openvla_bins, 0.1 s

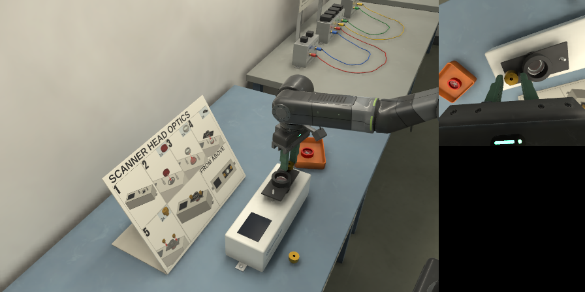R 196 46 1105, 4 79 62, -70 46 -55, 32. Base. Camera 1666, -3 -79 -62

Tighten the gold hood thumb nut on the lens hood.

128 128 129 127 125 128 1 128 128 128
